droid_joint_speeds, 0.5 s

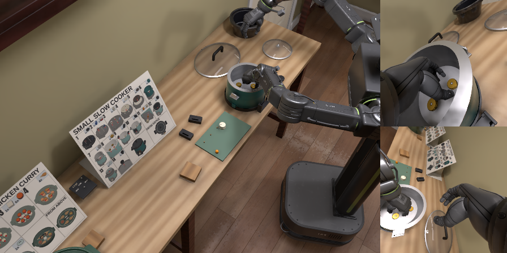R joints 114 52 -92 94 97 -70 15, 563 -199 320, -1 0 -100, 87 49 0, 35, tips 13 15 104, 20 63 105, 5 63 105, -8 34 55, -18 33 50. L joints 98 7 -113 85 80 -36 51, 520 -132 83, -14 -13 -98, -76 65 2, 24, tips 12 -14 105, 14 -65 106, 5 -35 67, -8 -34 56, -18 -33 50. Torso joints 734. Base. Camera 568 1144 1399, 12 -59 -80, -98 -19 0

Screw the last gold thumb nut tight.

[0.00, 0.00, 0.00, 0.00, 0.00, 0.00, 0.00, 0.56, 0.000, 0.000, 0.000, 0.000, 0.000, 0.000, 0.000, 0.000, 0.000, 0.000, 0.000, 0.000, 0.000, 0.000, 0.000, 0.00, 0.00, 0.00, 0.00, 0.00, 0.00, 0.00, 0.00, 0.002, 0.032, -0.004, 0.010, -0.030, -0.004, 0.001, -0.094, 0.051, 0.000, 0.000, 0.000, 0.000, 0.000, 0.000, 0.000, 0.000, 0.000, 0.000]
